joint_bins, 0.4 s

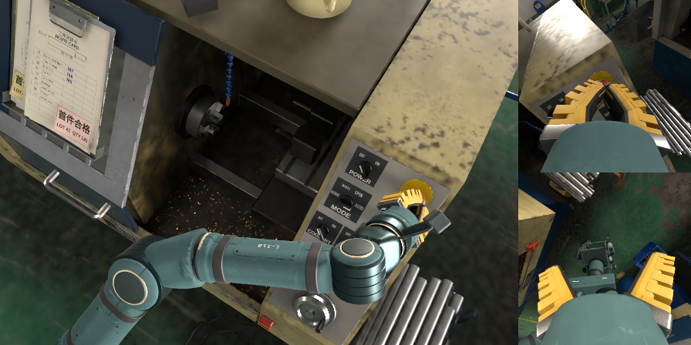R joints -10 21 4 78 -21 86 16, 551 -180 1236, 0 0 -100, 0 -100 0, 87. L joints 10 33 48 55 -97 70 24, 723 288 1425, 76 49 -42, 26 -83 -50, 0. Torso joints 105. Camera 392 76 2098, 13 43 -89, 97 -23 3

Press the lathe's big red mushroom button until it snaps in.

128 129 128 127 128 128 128 254 130 132 127 124 128 124 126 3 128
